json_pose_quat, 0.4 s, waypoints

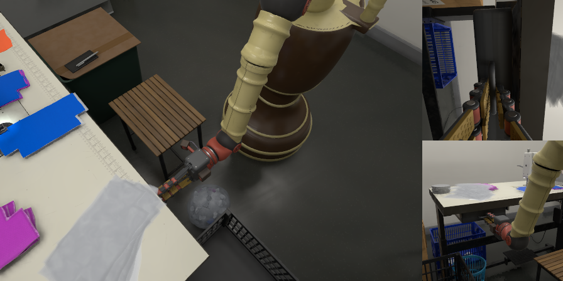R 849 143 22, 100 -4 -1, 1 0 100, 9. Camera 894 376 717, -36 -33 -87, -73 69 4
{"arm": {"position": [0.849, 0.143, 0.022], "rotation": [0.507, 0.511, 0.494, 0.488], "gripper": 0.009}}

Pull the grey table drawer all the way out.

{"arm": {"position": [0.694, 0.143, 0.023], "rotation": [0.509, 0.509, 0.492, 0.490], "gripper": 0.000}}
